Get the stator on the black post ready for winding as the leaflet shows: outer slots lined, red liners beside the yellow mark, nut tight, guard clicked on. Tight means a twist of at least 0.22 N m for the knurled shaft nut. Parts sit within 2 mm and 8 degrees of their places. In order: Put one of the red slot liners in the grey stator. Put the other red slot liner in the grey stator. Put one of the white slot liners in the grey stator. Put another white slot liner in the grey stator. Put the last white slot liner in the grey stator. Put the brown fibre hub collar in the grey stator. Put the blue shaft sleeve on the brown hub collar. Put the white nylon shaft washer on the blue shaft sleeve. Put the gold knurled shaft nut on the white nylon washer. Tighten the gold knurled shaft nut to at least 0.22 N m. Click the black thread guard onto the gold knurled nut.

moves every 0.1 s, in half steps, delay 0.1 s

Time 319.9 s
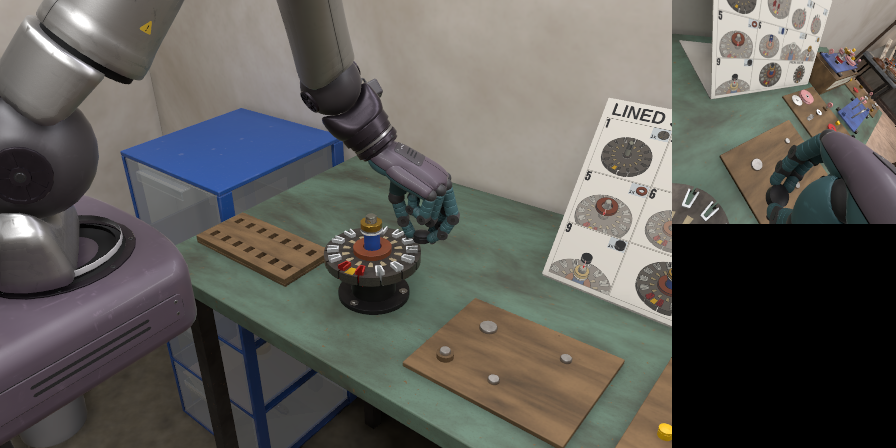C529 R520607438500600500596500471016t514531624i525561625m506563625r490543556l478542551e483483394

R429496590
R445504565
R464506541
R480506523t503517495
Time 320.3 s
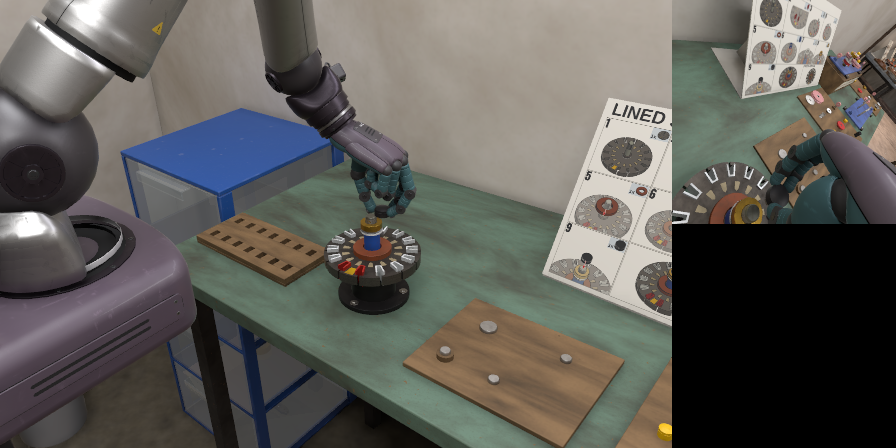C529 R509606453500600500596500471016t514531624i525561625m506563625r490543556l478542551e482485403

hold
hold
R499500498
hold
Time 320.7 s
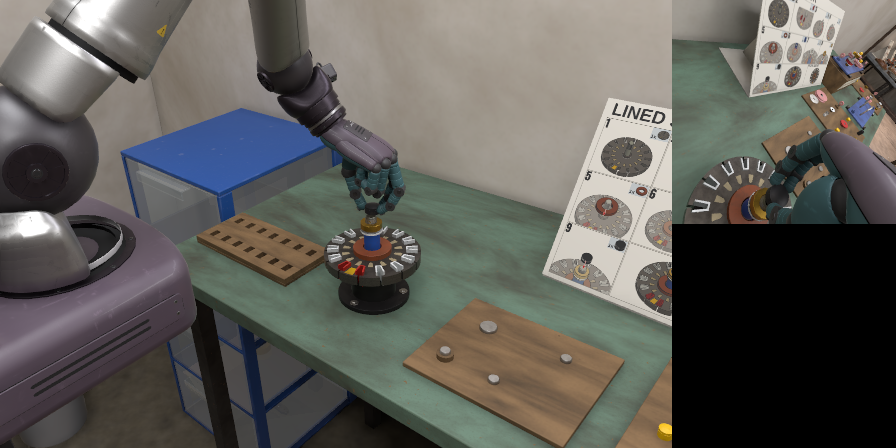C529 R506606456500600500596500471016t515531624i525561625m506563625r490543556l478542551e482486406

hold
R497502497
R496504498
R496508498
R496510498
R497512500
